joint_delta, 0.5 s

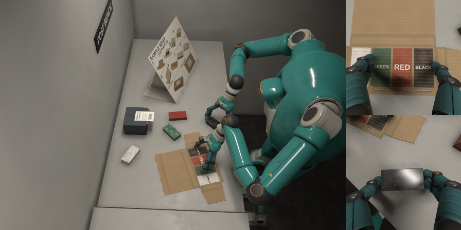R joints 54 38 -64 123 -137 77 -54, 360 8 22, 28 37 -89, 80 -60 0, 86, tips 0 -54 146, 12 49 146, -12 49 146. L joints 39 49 -47 126 -151 103 -4, 412 226 19, 42 21 -88, 38 -93 -4, 124, tips 0 71 146, 12 -70 147, -12 -71 146. Torso joints 486. Base. Camera 421 989 1141, 11 -66 -74, -99 -17 1

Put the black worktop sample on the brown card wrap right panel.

R499500501499502498499485t500508500i500494500m500494500 L489551505528525426535501t500501499i500499500m500501501 B500500500
